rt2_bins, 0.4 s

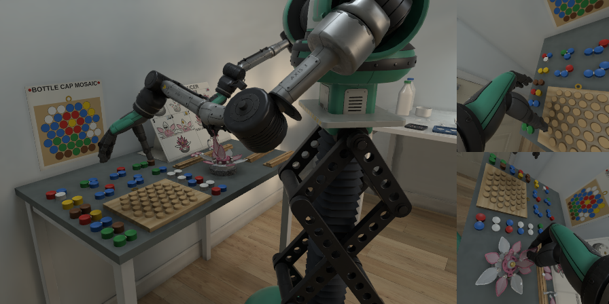R 331 -275 152, -10 -7 -99, 92 38 -12, 0, tips 15 40 124, 17 53 125, 6 45 63, -10 42 56, -22 42 51. L 550 15 166, 0 0 -100, -100 0 0, 96, tips 15 12 123, 21 -106 124, 4 -106 125, -13 -107 122, -28 -104 102. Base. Camera 279 882 476, 0 -95 -32, -100 0 1

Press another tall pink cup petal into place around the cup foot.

0 128 129 114 128 128 128 255 128 128 128 128 128 128 128 128 128 128 128 128 128 128 128 128 128 128 128 128 128 0 128 128 128 128 128 128 128 128 128 128 128 128 128 128 128 128 128 128
